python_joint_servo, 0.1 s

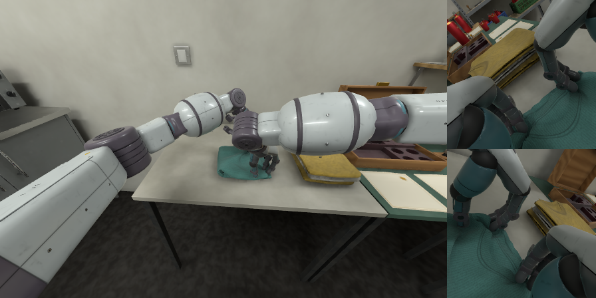R joints 137 35 -107 115 66 -102 132, 714 -124 28, 0 0 -100, 59 -81 0, 36, tips 22 30 153, 30 86 155, 6 86 155. L joints 116 13 -75 61 106 -74 -56, 859 -116 29, 1 -1 -100, 17 99 -1, 36, tips 21 -30 154, 30 -86 154, 6 -86 154. Torso joints 278. Base. Head 3 35. Camera 266 5 444, 82 4 -57, 5 -100 0
right.servo_j([2.386, 0.606, -1.864, 2.001, 1.159, -1.785, 2.307])
right.gripper.move(0.036)
right.move_thumb(0.022, 0.030, 0.153)
right.move_index(0.030, 0.086, 0.155)
right.move_middle(0.006, 0.086, 0.155)
left.servo_j([2.029, 0.233, -1.310, 1.070, 1.845, -1.290, -0.986])
left.gripper.move(0.036)
left.move_thumb(0.021, -0.030, 0.154)
left.move_index(0.030, -0.086, 0.154)
left.move_middle(0.006, -0.086, 0.154)
torso.move(0.278)
base.move(0.000, 0.000, 0.000)
head.move(0.052, 0.613)

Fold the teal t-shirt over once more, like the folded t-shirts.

right.servo_j([2.382, 0.605, -1.865, 1.996, 1.157, -1.781, 2.304])
right.move_index(0.029, 0.086, 0.155)
right.move_middle(0.006, 0.087, 0.155)
left.servo_j([2.024, 0.231, -1.309, 1.067, 1.844, -1.288, -0.990])
